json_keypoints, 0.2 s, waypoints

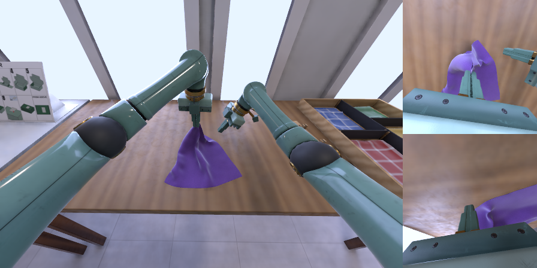R 704 -91 40, 5 49 -87, -99 -9 -11, 0. L 641 20 124, 6 0 -100, -7 -100 -1, 2. Base. Head 0 42. Camera 219 0 449, 74 0 -67, 0 -100 0
{"right": {"points": [697.5, -150.1, 144.5, 713.7, -90.0, 41.4, 693.9, -91.9, 39.1]}, "left": {"points": [633.9, 20.0, 243.8, 640.6, 9.4, 123.9, 642.1, 31.0, 124.1]}, "base": [0.0, 0.0, 0.000], "head": [0.000, 0.732]}

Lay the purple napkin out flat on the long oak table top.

{"right": {"points": [695.6, -150.9, 139.6, 712.2, -86.4, 39.2, 692.4, -88.0, 36.9]}, "left": {"points": [632.2, 11.7, 239.9, 637.9, 0.7, 120.1, 640.5, 22.3, 120.2]}, "base": [0.0, -0.1, 0.000], "head": [0.002, 0.733]}
